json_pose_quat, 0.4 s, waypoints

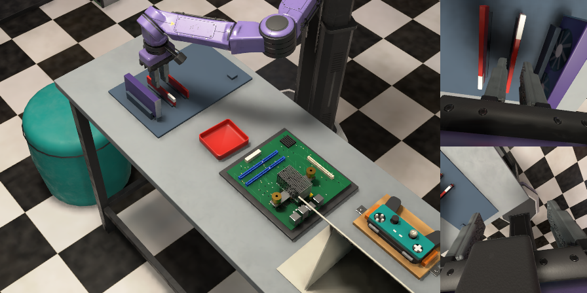R 544 -41 333, 0 0 -100, 0 -100 0, 94. L 554 286 74, 0 0 -100, 90 44 0, 22. Base. Camera 733 1596 1325, -17 -62 -76, -96 27 0
{"right": {"position": [0.544, -0.041, 0.333], "rotation": [0.000, -1.000, 0.000, 0.000], "gripper": 0.094}, "left": {"position": [0.554, 0.286, 0.074], "rotation": [0.003, 0.529, 0.849, 0.000], "gripper": 0.022}, "base": [0.000, 0.000, 0.000]}

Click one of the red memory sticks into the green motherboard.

{"left": {"position": [0.554, 0.286, 0.040], "rotation": [0.004, 0.531, 0.847, 0.002]}, "base": [0.000, 0.000, 0.001]}
